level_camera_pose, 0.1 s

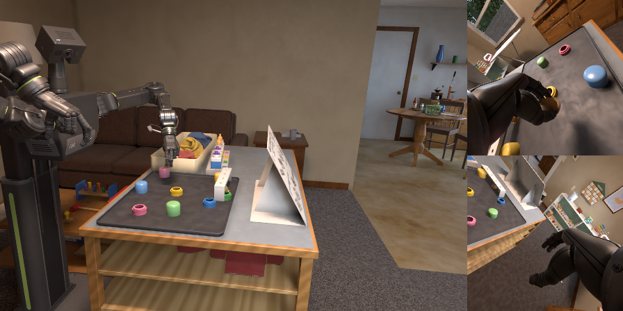R -376 188 729, 0 100 0, 98 0 18, 56, tips 13 5 105, 20 74 105, 5 74 105, -9 34 55, -18 33 50. L -258 413 1297, 0 100 -1, -33 1 94, 20, tips 13 -22 104, 20 -55 106, 5 -55 105, -8 -35 47, -18 -35 42. Base. Camera 521, 1 27 96, 100 -4 0
R406547432500600500598500518056t500500500i500500500m500500500r500500500l500500500 L435603574500600499467501594020t500500500i500500500m500500500r500500500l500500500 B500500500

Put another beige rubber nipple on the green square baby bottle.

L445600589500600500460500592006t501487496i499508498m500506498
